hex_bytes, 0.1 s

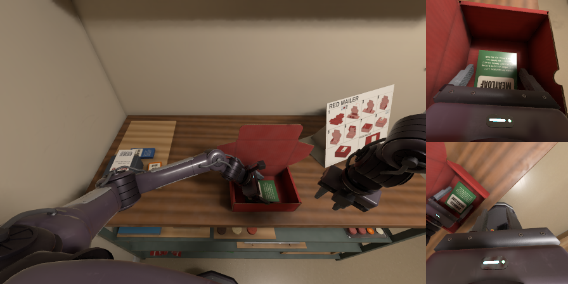R 334 481 213, 3 99 10, 76 5 -65, 41. L 207 651 335, 70 71 0, 0 0 -100, 104. Base. Head 16 47. Camera 1532, 0 73 68, 100 0 0

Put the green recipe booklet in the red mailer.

800800800800800800A1380080080080080080007F800800800800800
